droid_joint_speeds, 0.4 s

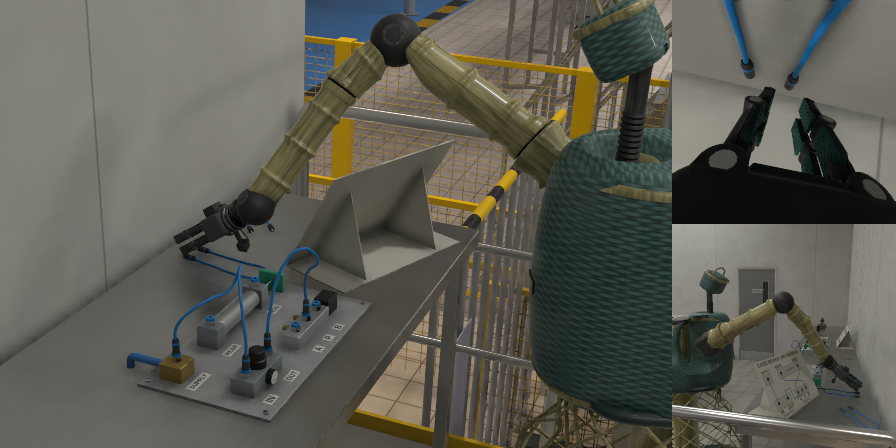R joints 126 23 15 97 -135 -43 -49, 944 -381 54, 73 -39 -57, 48 88 1, 35. Torso joints 638. Base. Camera 526 1764 1036, 3 -92 -40, -100 -5 3

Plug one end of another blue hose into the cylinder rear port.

[-0.10, 0.02, 0.02, -0.03, -0.09, -0.03, 0.06, 0.69, -0.001, 0.000, 0.000, 0.000]
